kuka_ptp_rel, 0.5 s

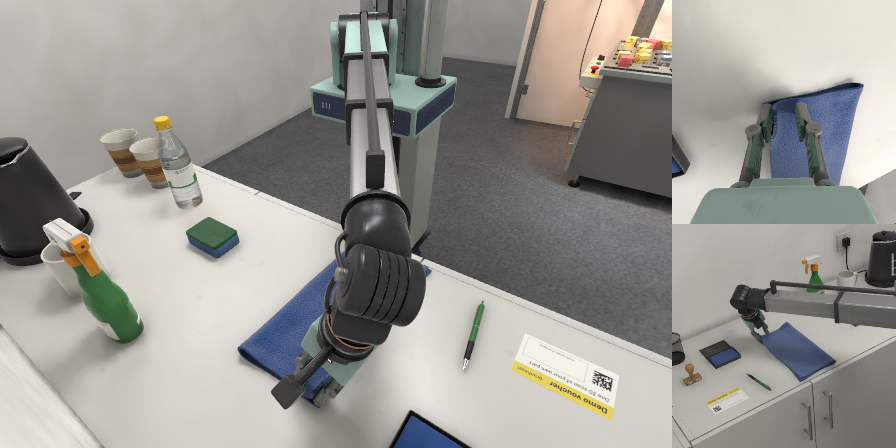R joints -34 88 205 231 -22 -92 35, 833 417 878, 16 -35 -92, -6 -94 34, 30. Torso joints 627. Camera 1024 623 1375, -62 -48 -62, -58 81 -5

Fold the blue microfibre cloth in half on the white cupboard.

PTP_REL {A1 -1.35, A2 3.62, A3 -2.6, A4 -3.0, A5 1.13, A6 -4.37, A7 -0.28}
GRIP(57.6)
